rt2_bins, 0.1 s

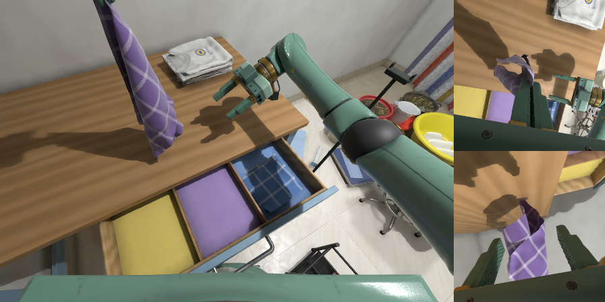R 551 7 919, -42 79 -45, -88 -47 0, 70. L 494 173 1181, 35 -1 -94, 47 -87 18, 2. Base. Head 0 57. Camera 172 0 1274, 54 0 -84, 0 -100 0

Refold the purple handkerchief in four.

0 127 129 129 128 128 128 94 127 129 128 132 128 114 252 128 128 128 128 128
